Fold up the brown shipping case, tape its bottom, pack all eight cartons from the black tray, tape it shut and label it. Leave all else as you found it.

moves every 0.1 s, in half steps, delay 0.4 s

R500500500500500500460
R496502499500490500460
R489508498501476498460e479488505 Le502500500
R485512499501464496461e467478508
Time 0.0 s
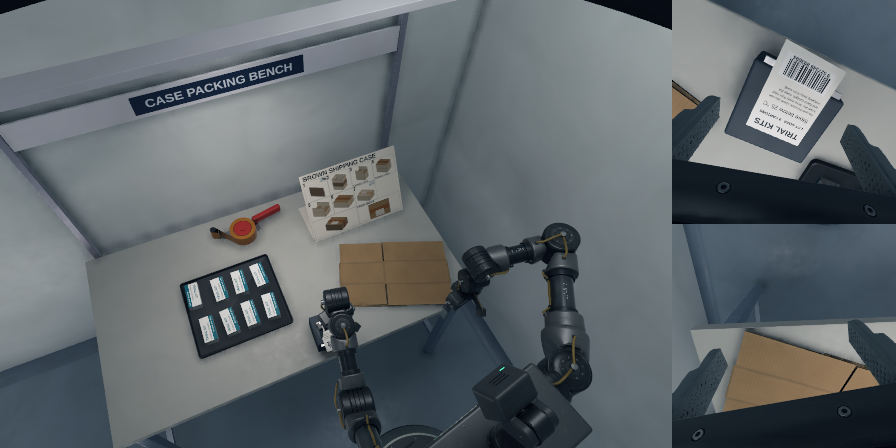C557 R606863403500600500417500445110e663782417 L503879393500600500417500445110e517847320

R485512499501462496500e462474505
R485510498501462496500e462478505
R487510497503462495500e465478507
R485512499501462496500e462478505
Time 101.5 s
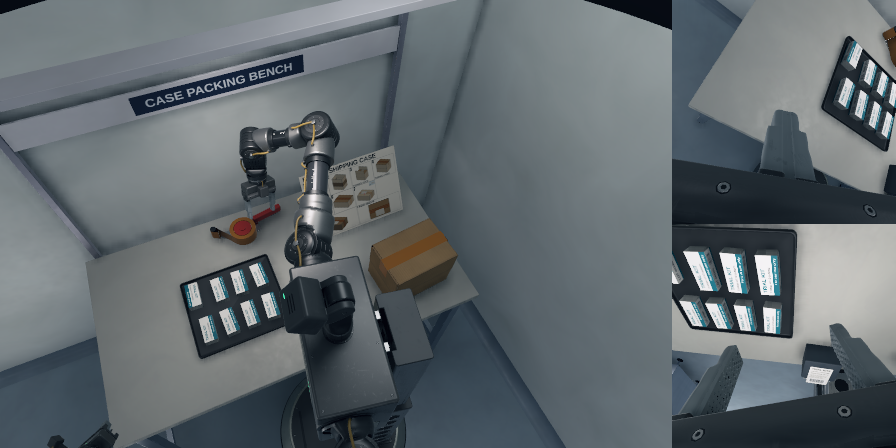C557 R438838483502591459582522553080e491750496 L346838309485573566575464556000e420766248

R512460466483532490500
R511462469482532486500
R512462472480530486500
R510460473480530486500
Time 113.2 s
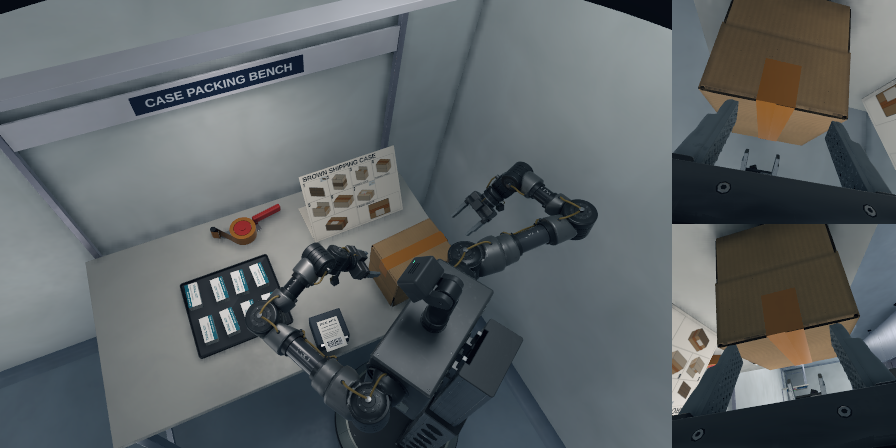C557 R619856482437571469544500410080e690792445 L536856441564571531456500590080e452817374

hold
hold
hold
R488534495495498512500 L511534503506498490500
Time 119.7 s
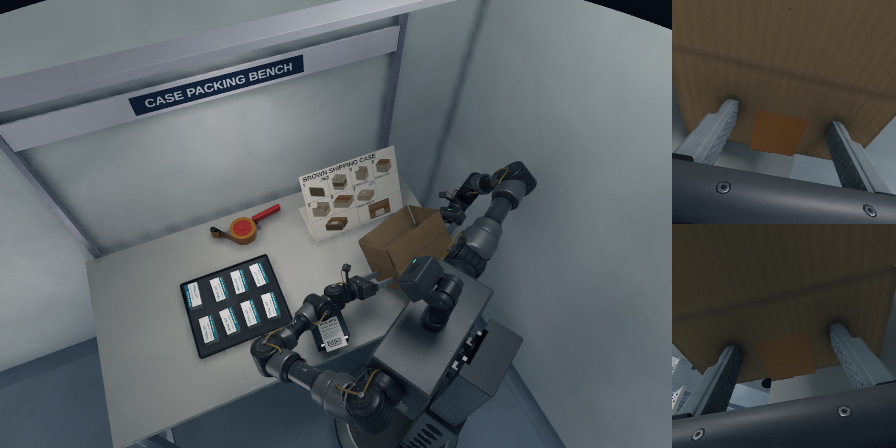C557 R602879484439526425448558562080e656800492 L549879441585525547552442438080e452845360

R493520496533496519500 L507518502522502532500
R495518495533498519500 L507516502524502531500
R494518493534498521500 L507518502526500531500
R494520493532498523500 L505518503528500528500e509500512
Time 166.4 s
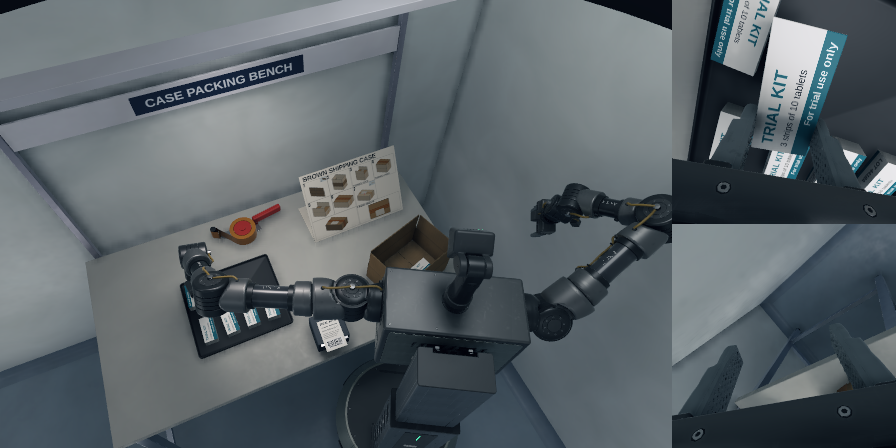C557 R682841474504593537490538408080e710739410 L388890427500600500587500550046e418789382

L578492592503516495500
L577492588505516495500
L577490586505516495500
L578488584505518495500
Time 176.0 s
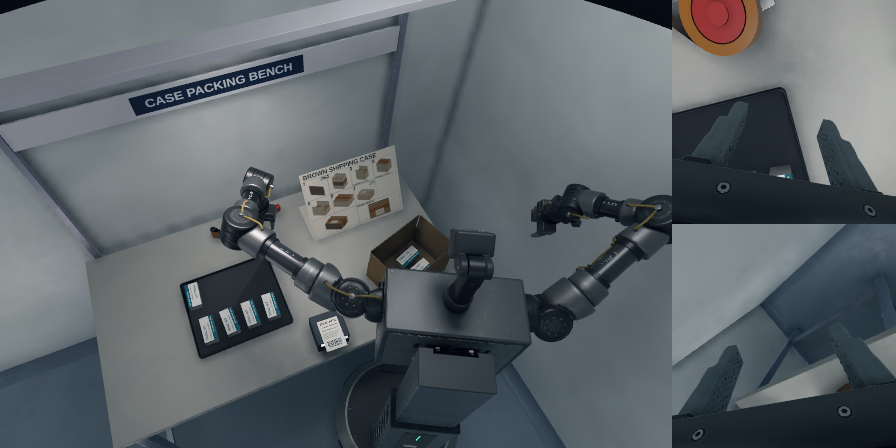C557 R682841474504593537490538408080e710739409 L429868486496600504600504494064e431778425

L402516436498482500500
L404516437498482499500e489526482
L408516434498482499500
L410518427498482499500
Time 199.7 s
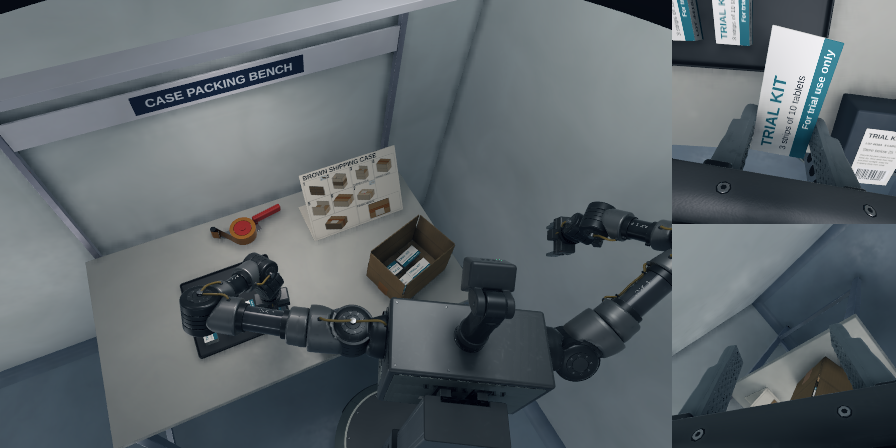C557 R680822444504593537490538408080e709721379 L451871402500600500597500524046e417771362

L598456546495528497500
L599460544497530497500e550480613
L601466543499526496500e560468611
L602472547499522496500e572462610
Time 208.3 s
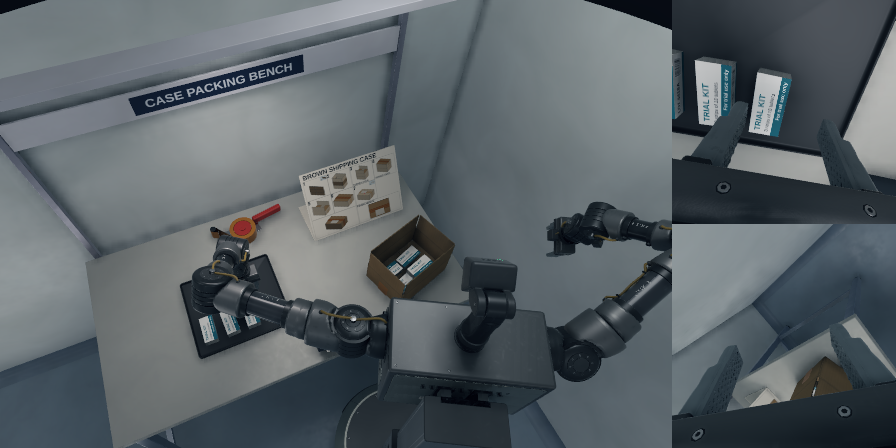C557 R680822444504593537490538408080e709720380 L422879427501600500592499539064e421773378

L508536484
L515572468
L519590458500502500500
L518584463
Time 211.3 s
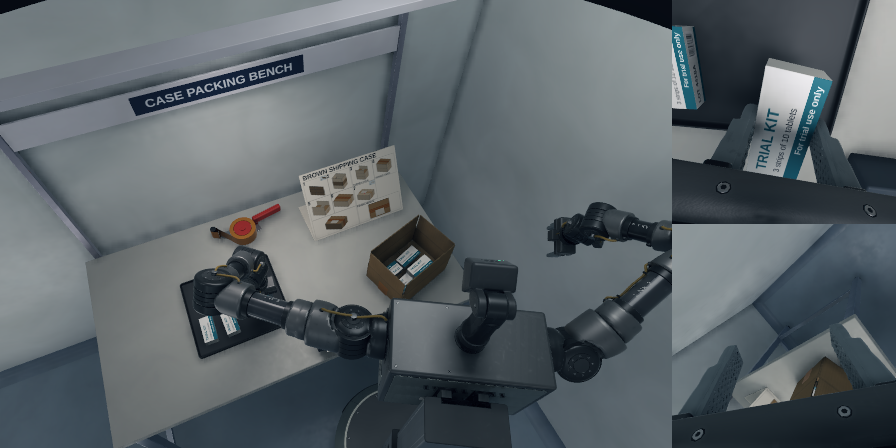C557 R680822444504593537490538408080e709720380 L444884422501600499597499523046e423776382

L606462519497526495500
L604460522497526495500
L605458524499526496500e553484573
L605460524499528496500e562480577
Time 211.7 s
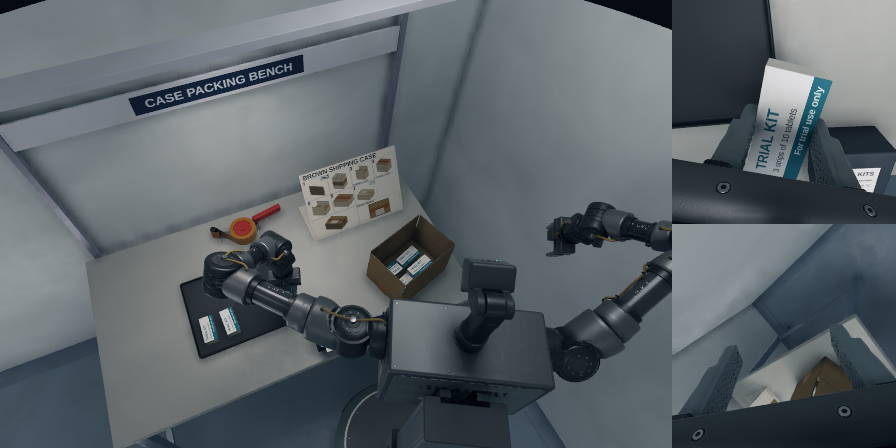C557 R680822444504593537490538408080e709721379 L463878426503600497600497505046e427775391

L604462522499528496500
L603462524499526494500
L601460527499526494500
L603460526499526494500
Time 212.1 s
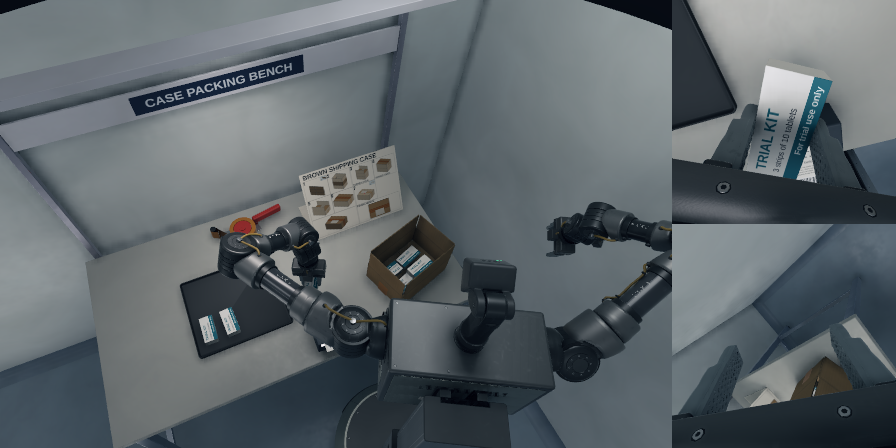C557 R680822444504593537490538408080e709721379 L485870431505600495599494487046e436773406

L604464522499526496500
L608468521499524496500e590478556
L610474522499524496500e595480553
L611478524499526494500e594482547
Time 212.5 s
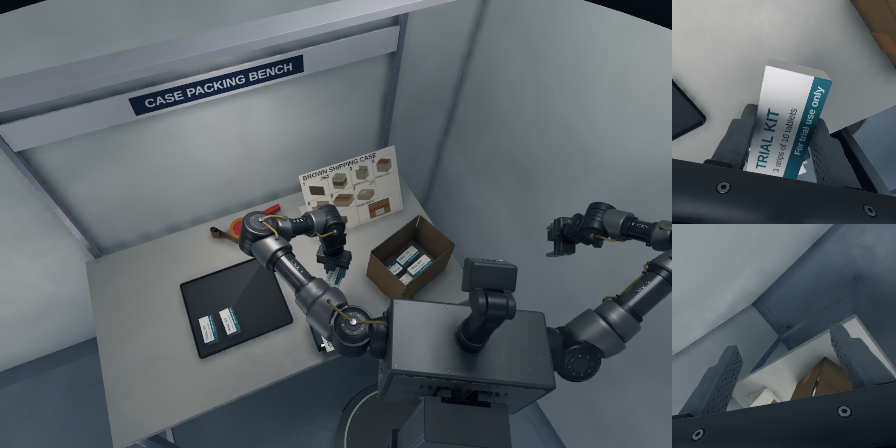C557 R680822444504593537490538408080e709721379 L509861437507599492593490465046e454768423

L607482525501528494500e592490537
L610488527501530494500e597498534
L609494525501530494500e602498529
L613494524500528492500
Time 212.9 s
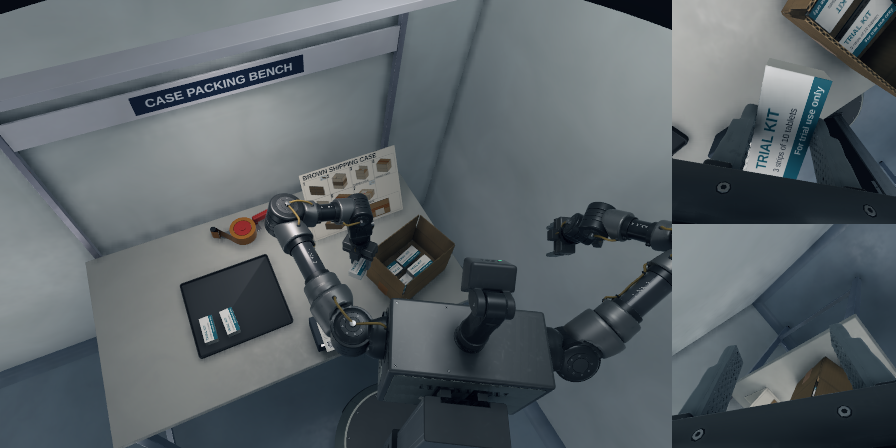C557 R680822444504593537490538408080e709721379 L529855441508599491586488451046e469765432

L606500521501526494500
L567500512501516496500
hold
L498498500
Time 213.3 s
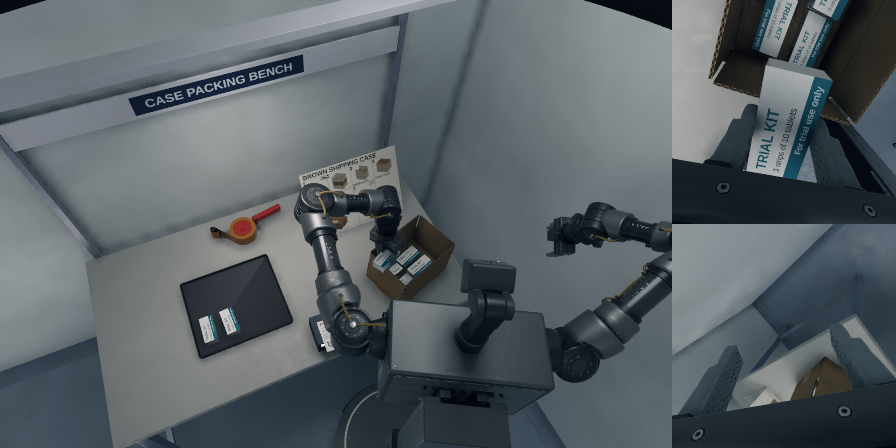C557 R680822444504593537490538408080e709721379 L554852447511599488572484432046e495763440

hold
hold
hold
hold
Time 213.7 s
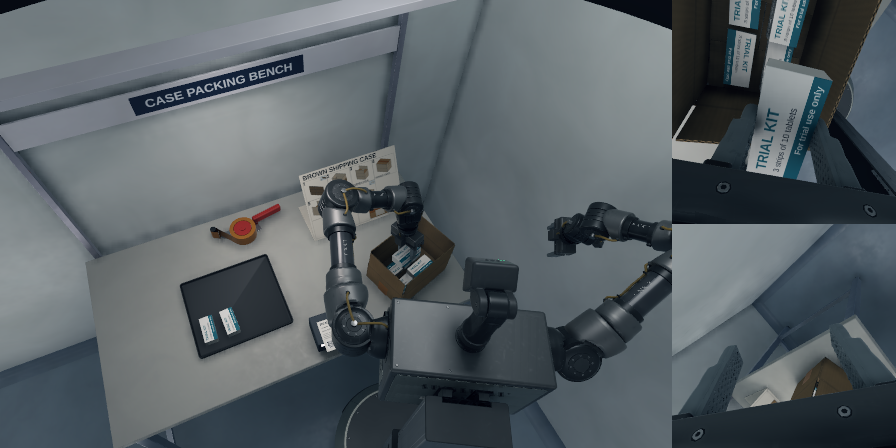C557 R681823444504593537490537408080e709721379 L567852450512598487564483426046e503764441

L504500501
hold
hold
hold
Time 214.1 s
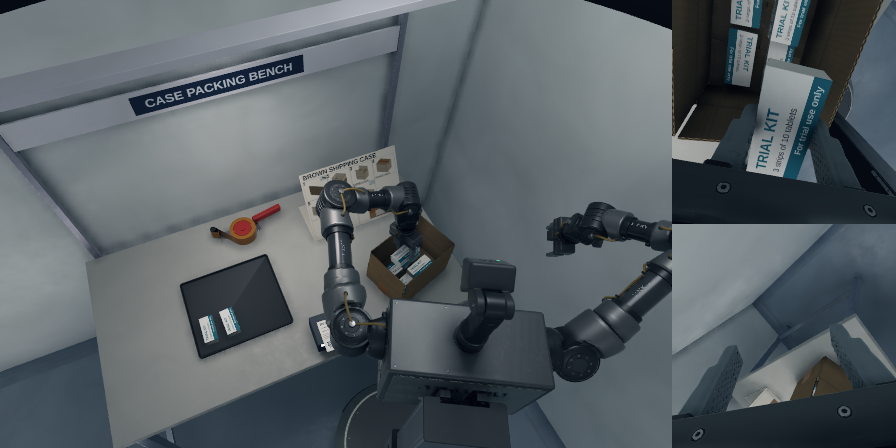C557 R680822444504593537490538408080e709721379 L566852450512598487565482426046e503764441

hold
hold
L502540500
L503578497
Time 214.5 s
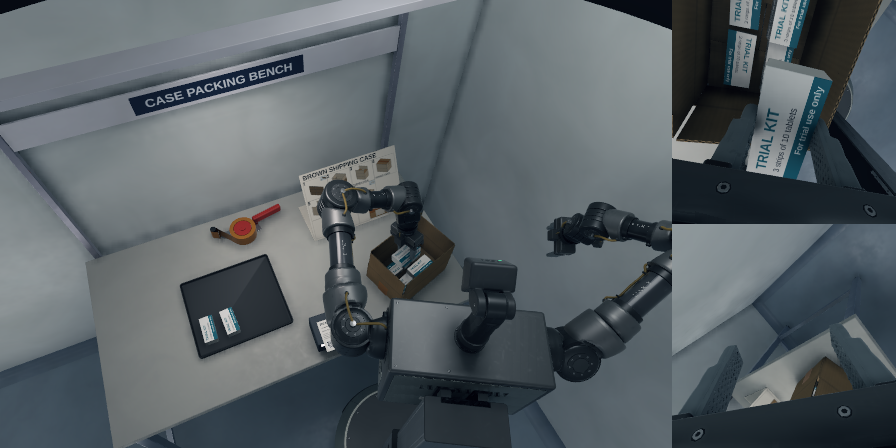C557 R680822444504593537490538408080e709721379 L566852450512598487565482426046e503764441

L504600493
L506598492
L506600490
L508598490
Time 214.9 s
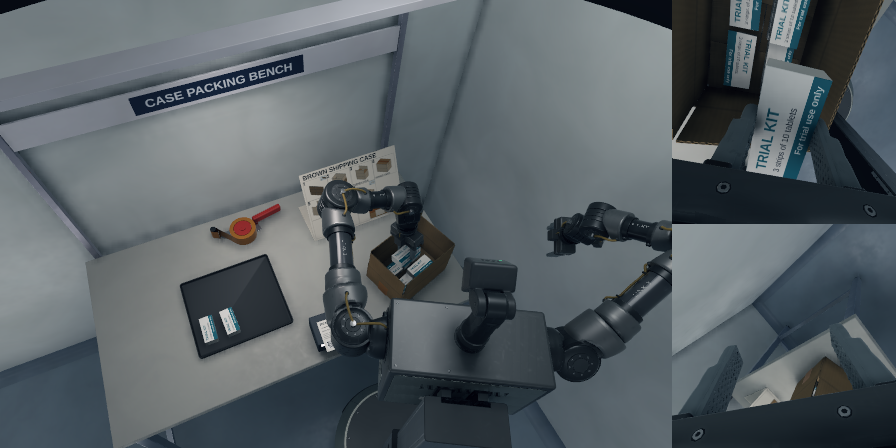C557 R680822444504593537490538408080e709721379 L567855450512598487565482426046e504765442

L508592490
L508584492
L505564495
L503542497
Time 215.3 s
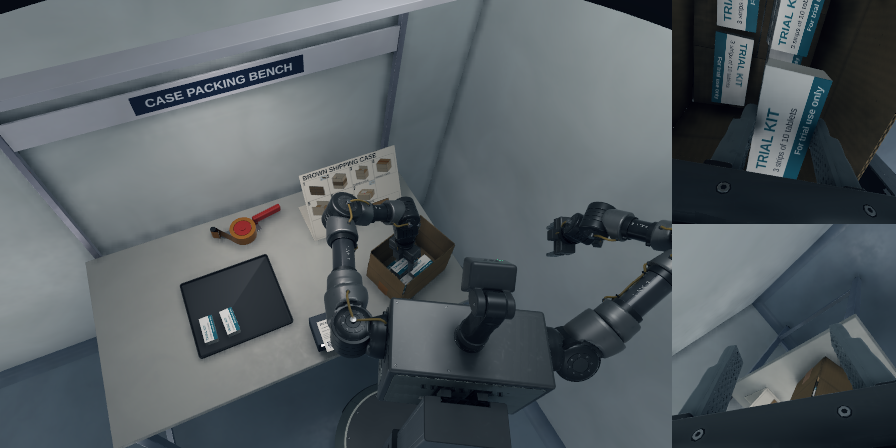C557 R680822444504593537490538408080e709721379 L568878448512598486565482426046e509784440

L501534498
L501536498499500502514
L502526501499500502510
hold
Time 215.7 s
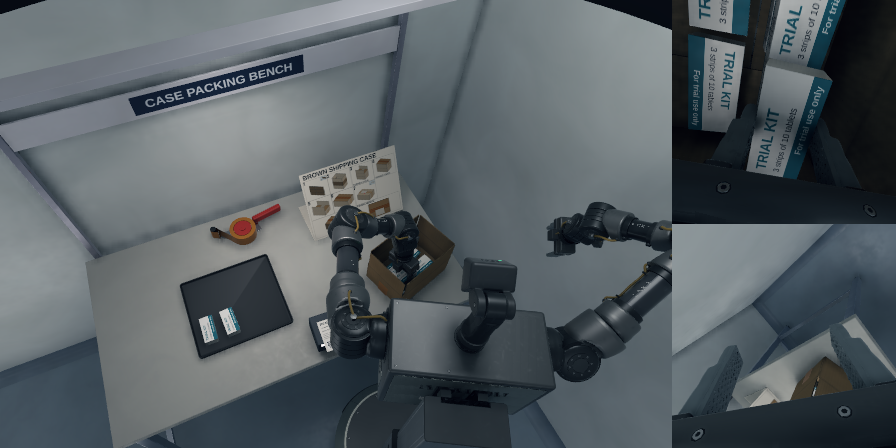C557 R680822444504593537490538408080e709721379 L569893447512598487565483426047e512793438

hold
hold
hold
hold
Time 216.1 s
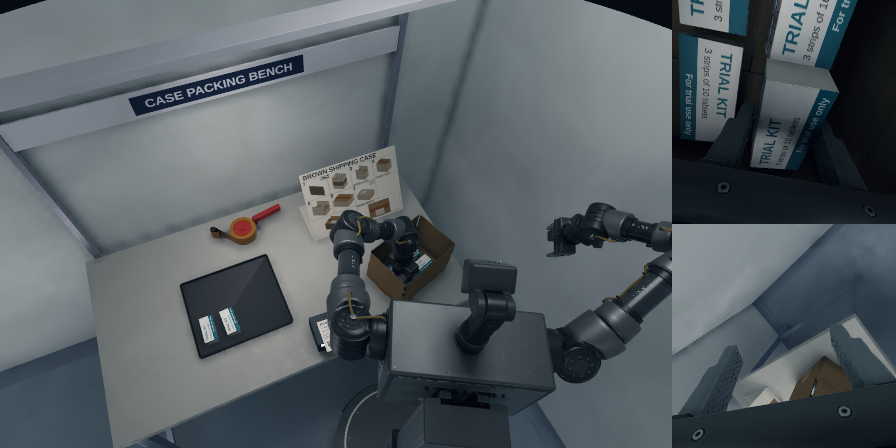C557 R680822444504593537490538408080e709721379 L570899446511599488565483426061e514796437

hold
hold
hold
hold
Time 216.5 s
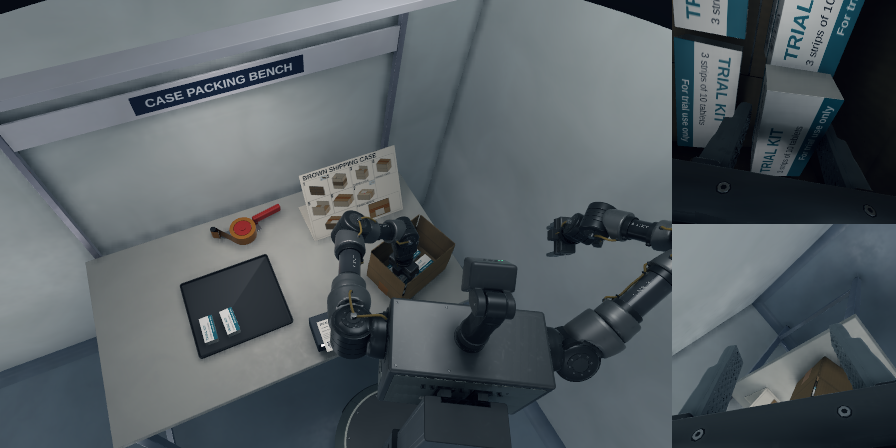C557 R680822444504593537490538408080e709721379 L570899447511599487565483426057e514796437

hold
hold
hold
L498500499
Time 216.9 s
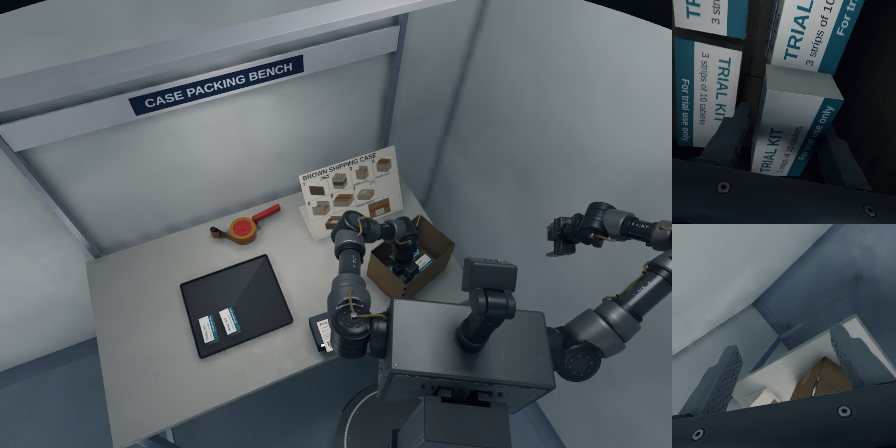C557 R680822444504593537490538408080e709721379 L570899447511599487565483426057e514796437

L498500499
hold
hold
L495454503
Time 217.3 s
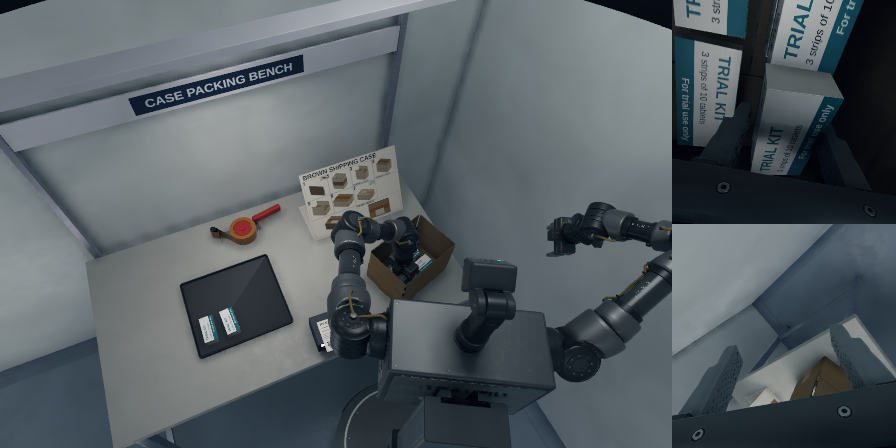C557 R680822444504593537490538408080e709721379 L570899447511599487565483426057e514796437

L492410508
L489386515e470416520
L486388512
L484384510
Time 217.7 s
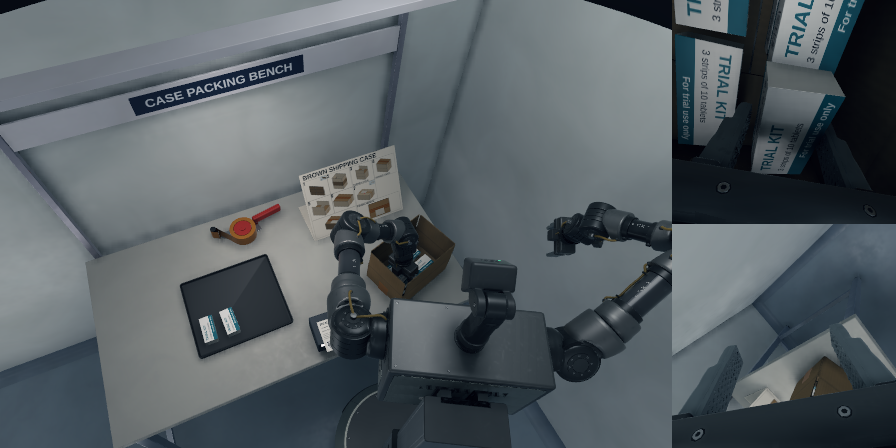C557 R680822444504593537490538408080e709721379 L569898446511599487565483426057e514796437

L482386509498500500507
L475396506
L461416499498496500500
L430450490499486502500
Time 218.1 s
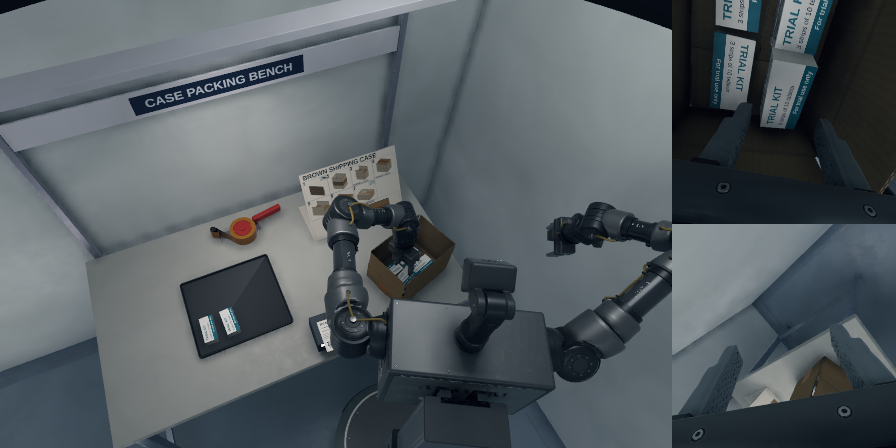C557 R680822444504593537490538408080e709721379 L567876449512599488565483426057e508781441

L405480484499476504500
L392498479499472506500
L388502478499474506500e402496470
L385504477499476506500e401494465
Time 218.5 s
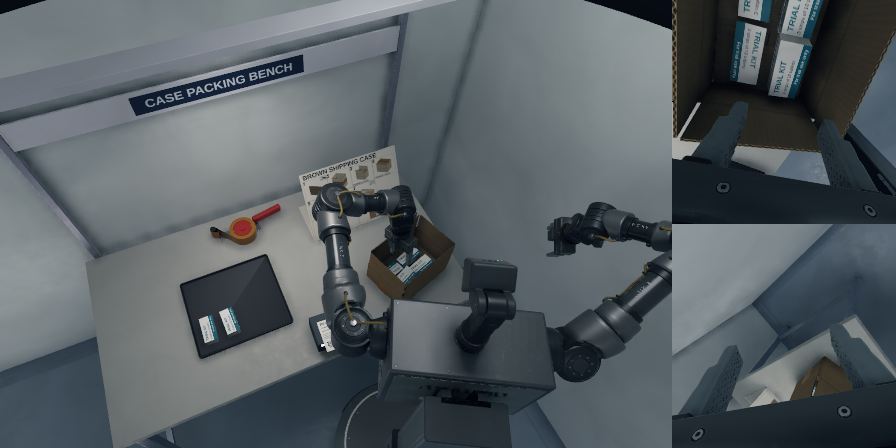C557 R681822444504593537490538408080e709721379 L560856450512599488567483427064e499767441

L385504477499476504500e401496458
Re501498504 L388506478499474504500
L388512478499474504500
L390518478499476506500e417504446
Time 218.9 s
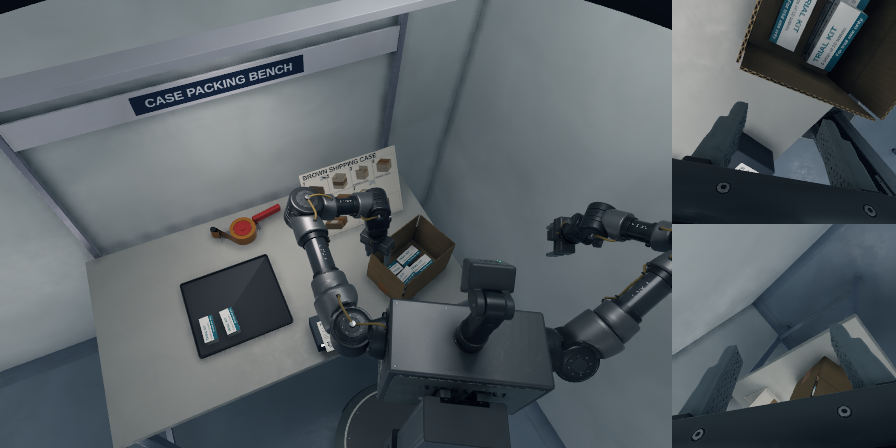C557 R680822444504593537490538408080e709721379 L538855445510599490580486441064e479766436

L390516480499476506500
L390522478499476504500
L392524479501476504500
L390526482501474506500
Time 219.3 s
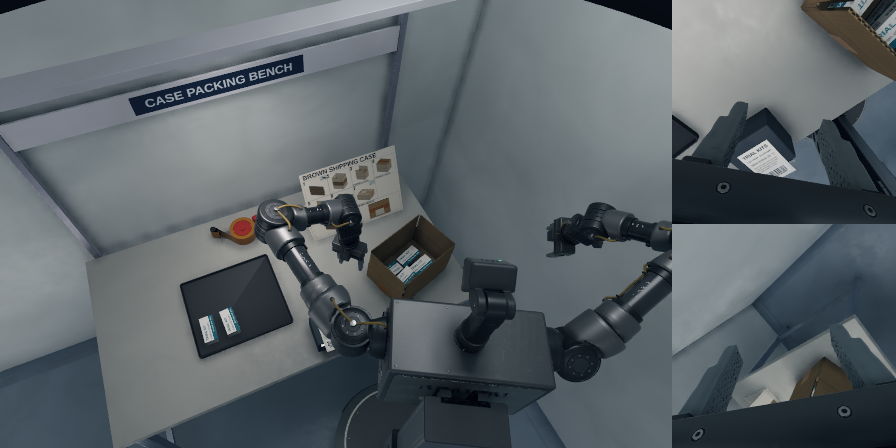C557 R680822444504593537490538408080e709721379 L512857440508599492590489459064e455766423

L390526482501474506500
L391522483501474504500
L391522483501476504500
L394522481501476504500
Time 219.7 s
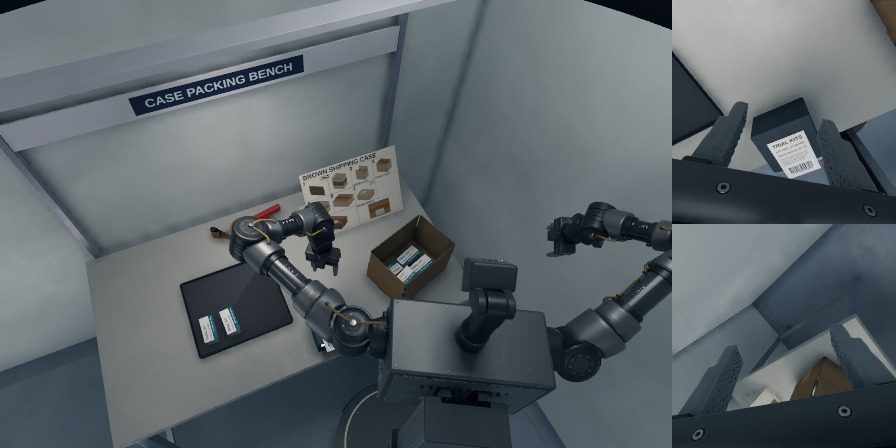C557 R680822444504593537490538408080e709721379 L492862436507600493596491473064e443768413

L394524479501476504500
L394524479503476503500
L390524480503478503500
L386524481501478504500
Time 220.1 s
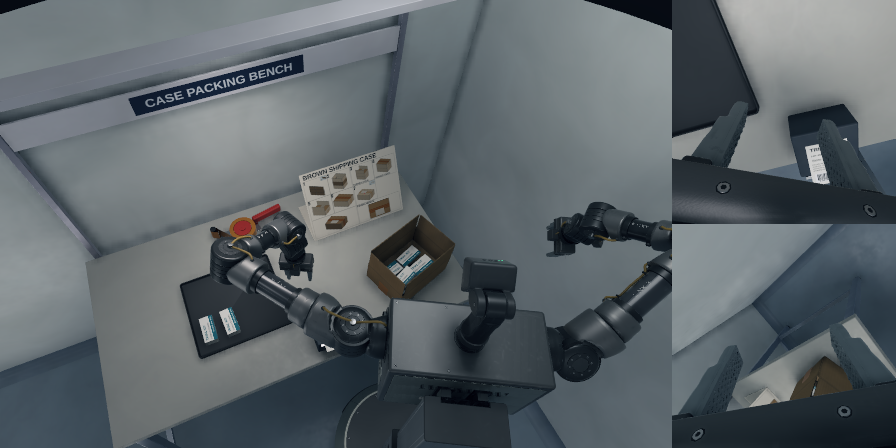C557 R680822444504593537490538408080e709721379 L466867432505600494600494493064e429771394

L386522479501478504500
L388522478503474503500
L392520479503472505500
L394518481503472505500
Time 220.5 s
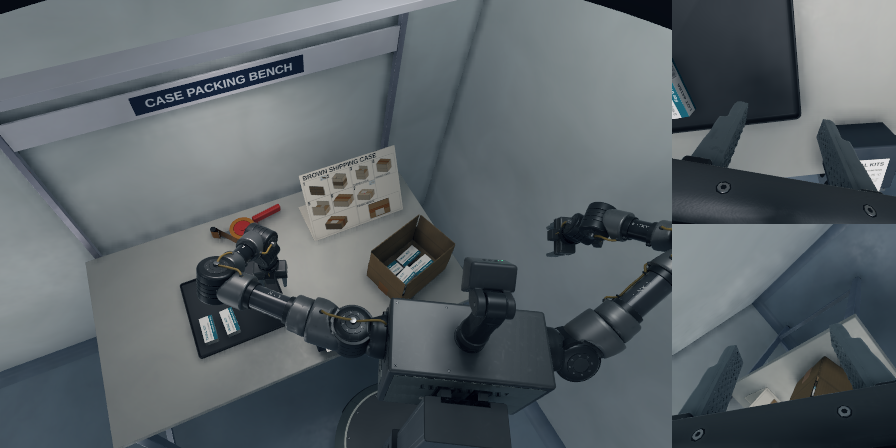C557 R680822444504593537490538408080e709721379 L447872428504600496600496507064e424772384

L390518482503472503500
L392516481503474503500
L399512482503476503500
L436506489501486504500
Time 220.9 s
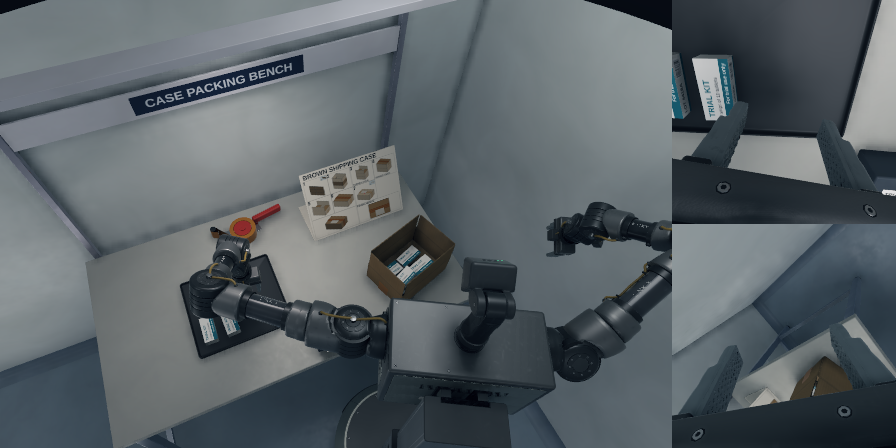C557 R680822444504593537490538408080e709721379 L421877423502600498596499529064e420773374

L474502496500494502500
hold
hold
hold
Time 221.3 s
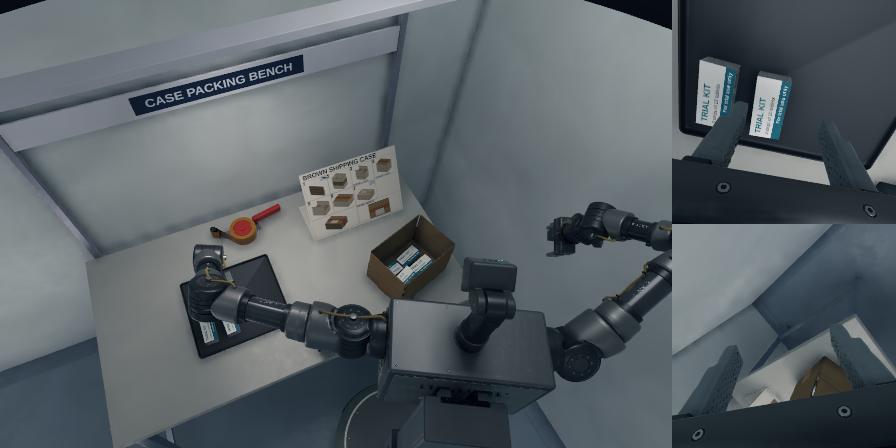C557 R680822444504593537490538408080e709721379 L401879419501600500590500543064e420774373

hold
L514532474
L527564450
L533580434
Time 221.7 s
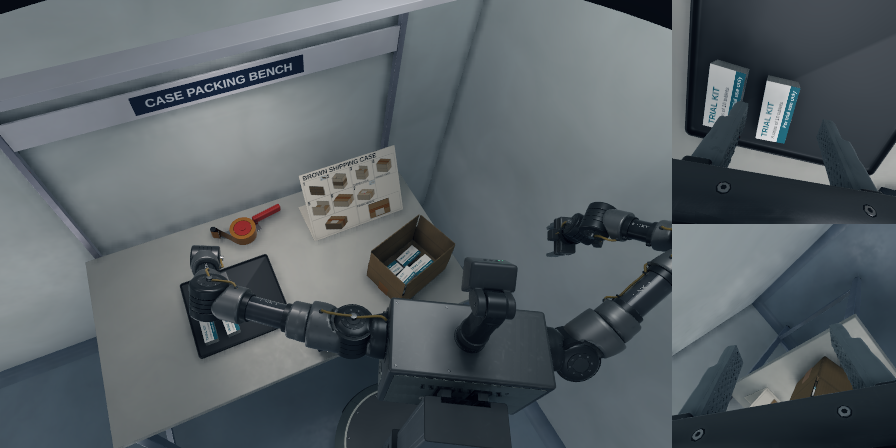C557 R680822444504593537490538408080e709721379 L401879420500600500590500544064e420774373

L534578436
L525570451
L517564469
L507560486
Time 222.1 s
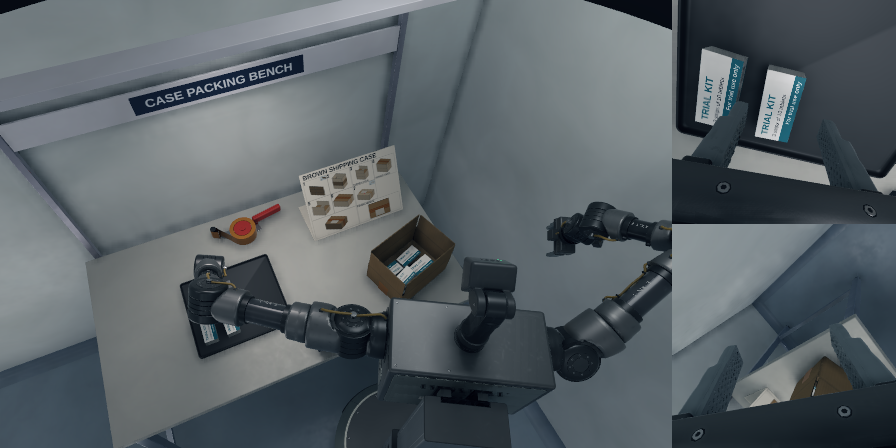C557 R680822444504593537490538408080e709721379 L405890412500600500590500544064e419776370

L501552498
L500532498
hold
hold
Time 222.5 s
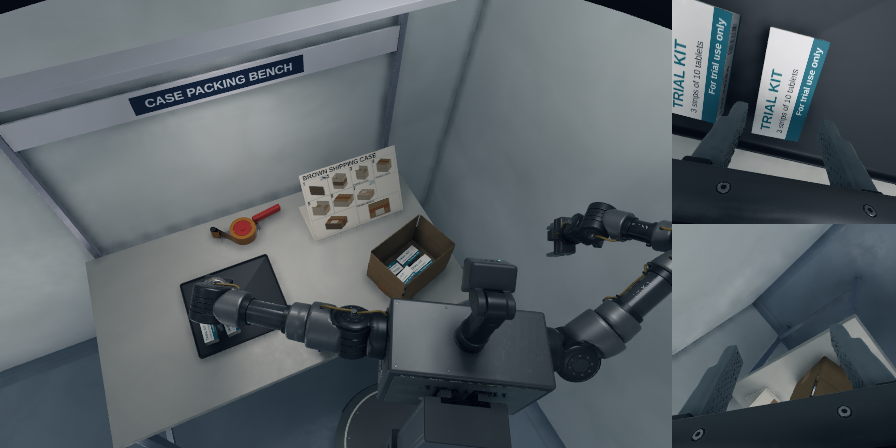C557 R680822444504593537490538408080e709721379 L409903404500600500590500544064e420779371

L500498500500500500474
hold
hold
hold
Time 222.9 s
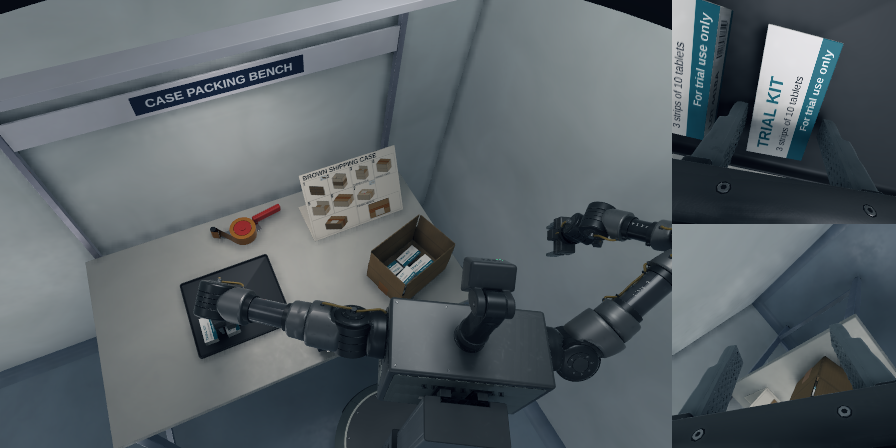C557 R680822444504593537490538408080e709721379 L409908404500600500590500544064e422784375

hold
hold
hold
hold
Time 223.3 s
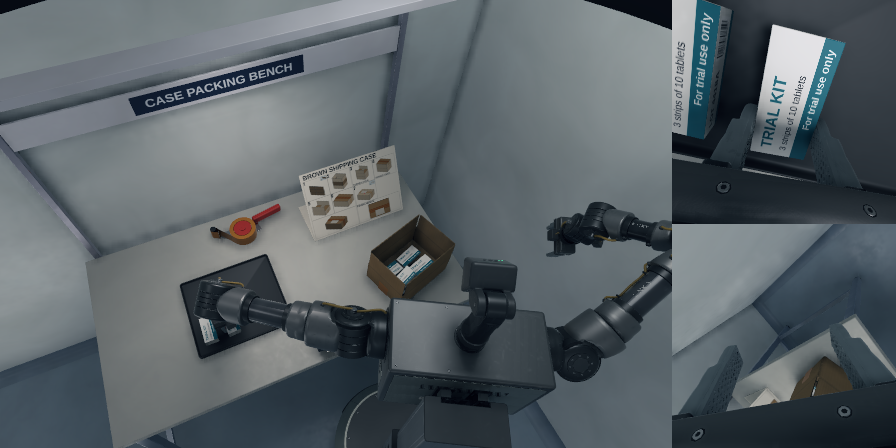C557 R680822444504593537490538408080e709721379 L409908404500600500590500544046e422784375

L503454503
L508410508
L525398525500506500500
L545412542500512500500
L558436562500518502500
L568456574502522501500
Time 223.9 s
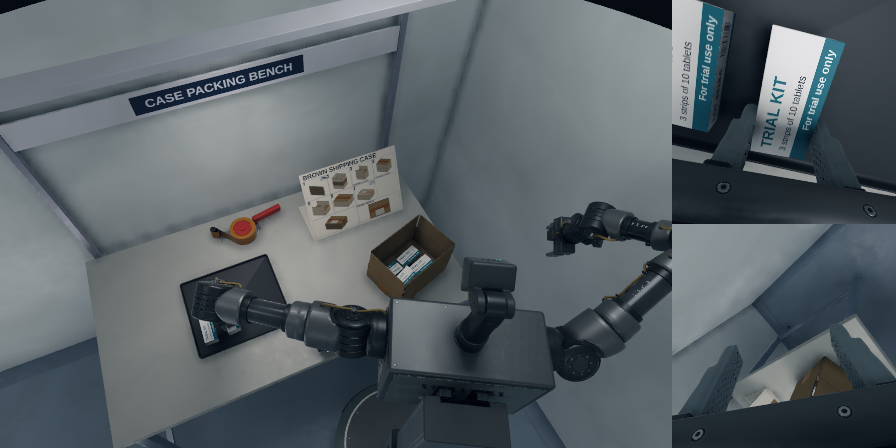C557 R680822444504593537490537408080e709721379 L409902405500600500590500544046e421782373

L571468581502522501500
L573472581500520502500
L577474578500518502500e523502570
L580474575500518502500
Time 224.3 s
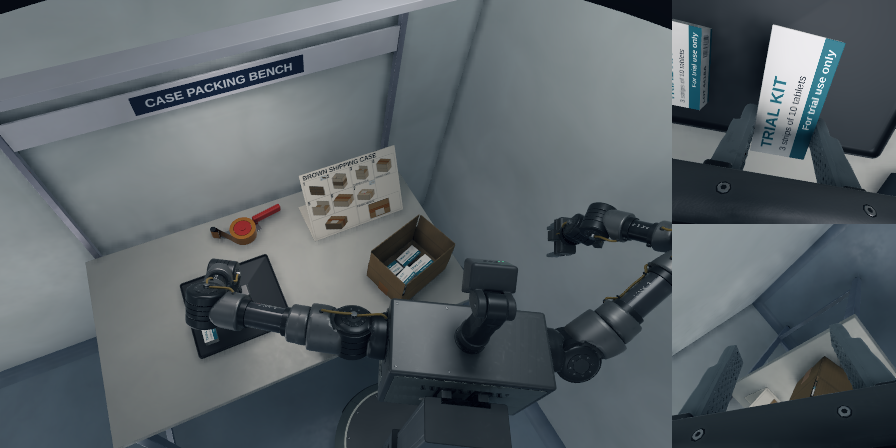C557 R680822444504593537490538408080e709721379 L419886414499600501594501535046e419774368

L584474574503522503500
L585476570501524504500
L587476571502524501500
L587476569500522502500
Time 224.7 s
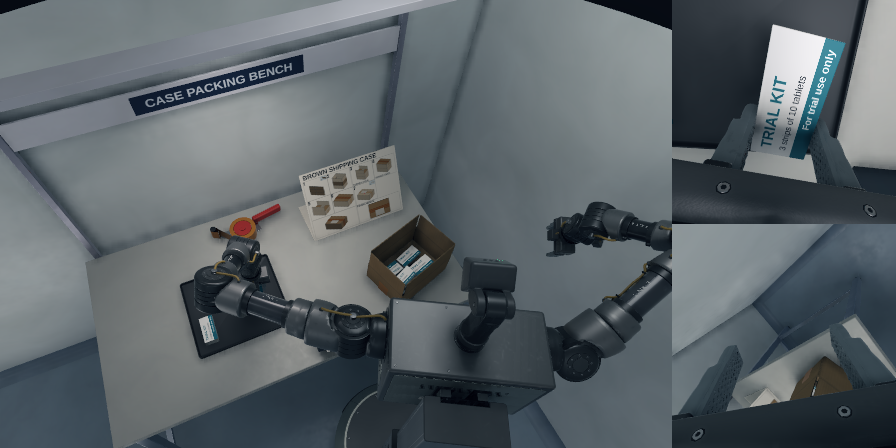C557 R680822444504593537490538408080e709721379 L436880433498600503598502520046e424775383

L588474567501522504500
L588474565501522504500e556492577
L589476561503522503500e556486571
L592476558502522501500
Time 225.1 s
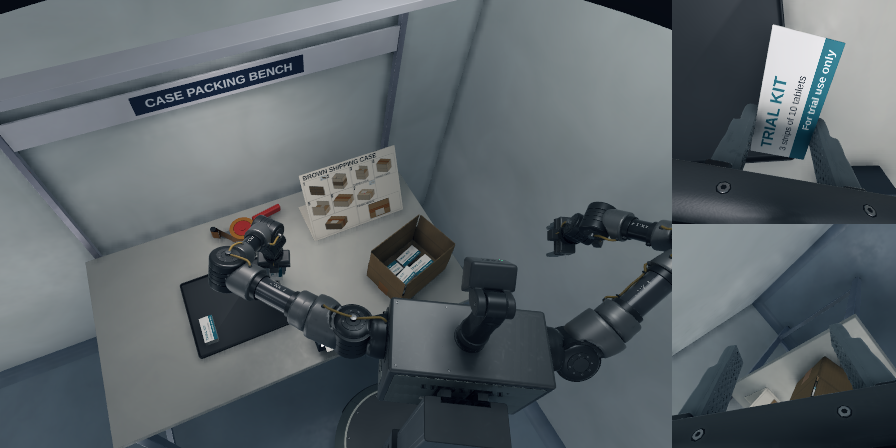C557 R680822444504593537490538408080e709721379 L451875446497600504600503505046e429776394

L597476552500522502500
L598476546501522504500
L600476539501522504500
L605476534501522504500
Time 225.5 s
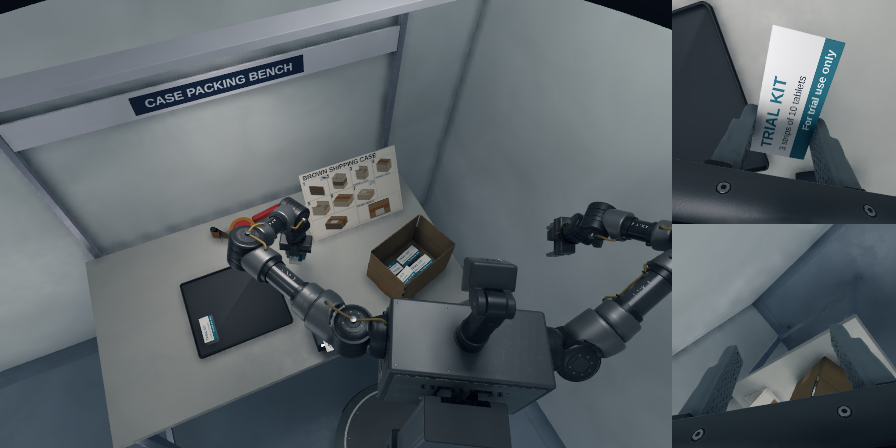C557 R680822444504593537490538408080e709721379 L470870459495600506599506489046e440774410

L610474529501522504500
Re500500500 L609472523501520504500e584468549
L607472515500520502500e584464547
Re500500500 L607474509501522504500e588462538
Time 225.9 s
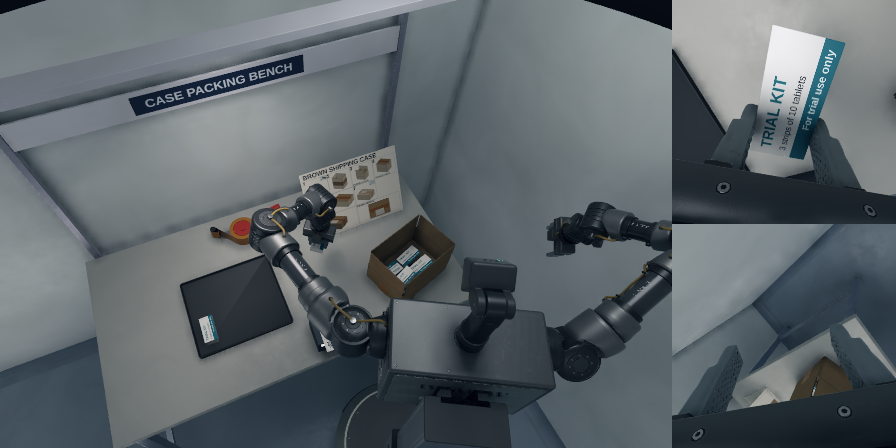C557 R680822444504593537490538408080e709721379 L491865469494600507596508473046e454773423

L608478502501522504500e591466533
L609480500501522504500e593474529
L610480496500520502500e592480523
L609480492501520504500
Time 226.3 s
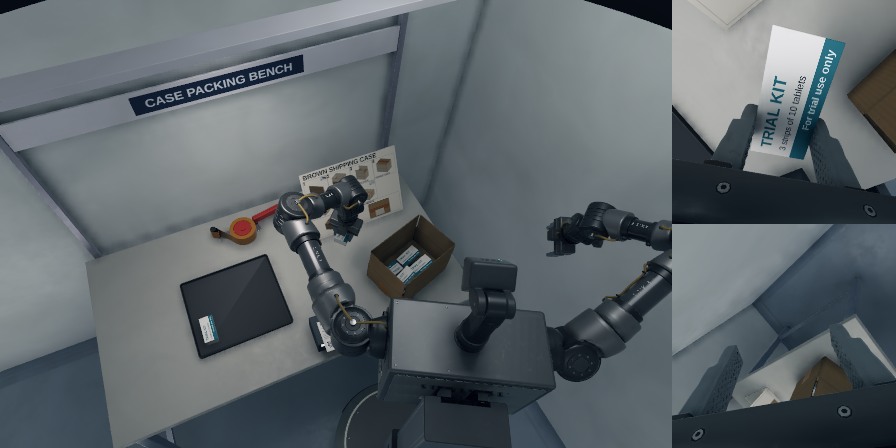C557 R680822444504593537490538408080e709721379 L516859473492599509590511457046e476766435

L611484491501522504500e608476513
L613488489501522504500e609476506
L612488485501520504500
L611488483499520504500
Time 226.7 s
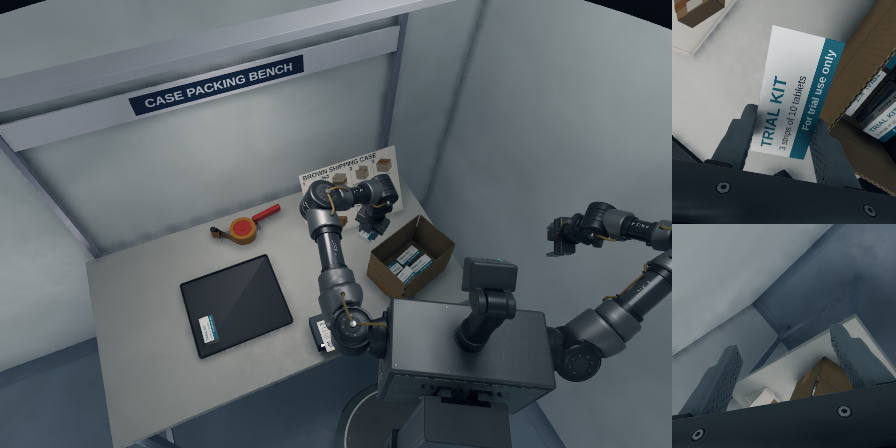C557 R680822444504593537490538408080e709720380 L539855473491599511582514444046e496761441

L606494480499522504500
L600498480501520504500e607490482
L565500486500512502500e572486484
Le527486491
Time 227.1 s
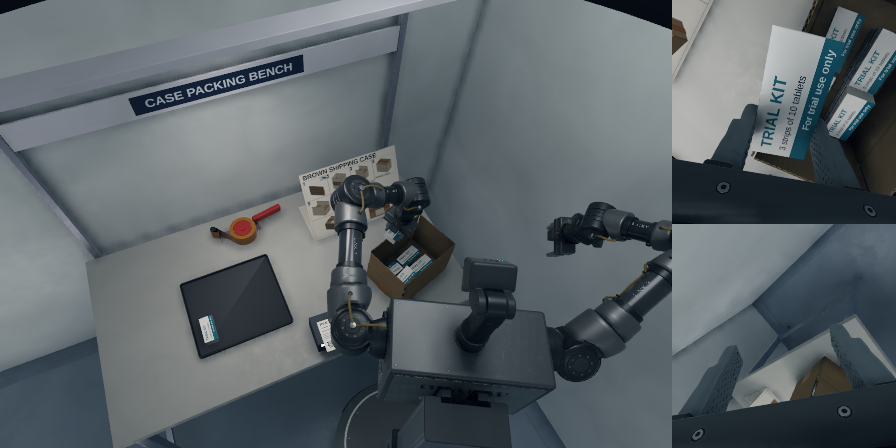C557 R680822444504593537490538408080e709721379 L559853470490599512573516434046e514758441

L502500500
hold
hold
hold
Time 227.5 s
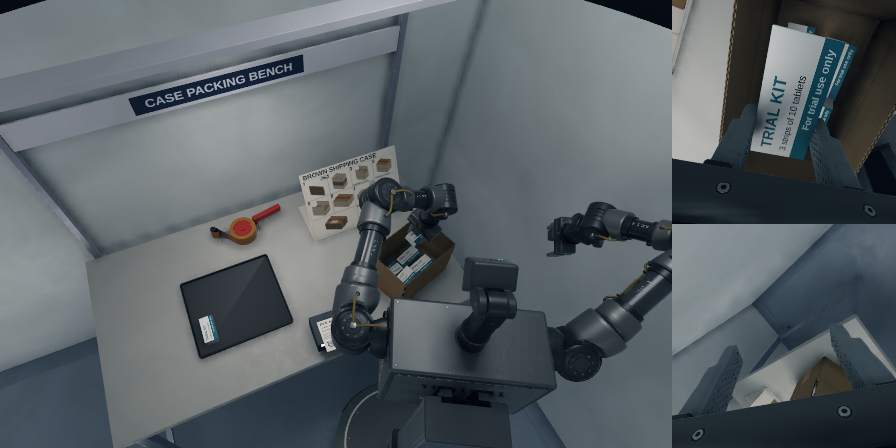C557 R681823444504593537490538408080e709720380 L577852467488598513565518426046e534756439

hold
hold
hold
hold
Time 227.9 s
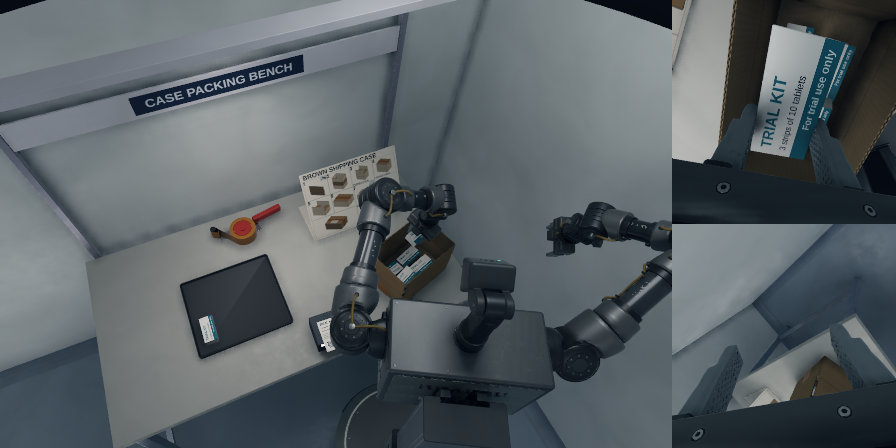C557 R680822444504593537490538408080e709721379 L576853467489599513565517426046e534756438

L498538500
L497578503
L494600508
L491598515
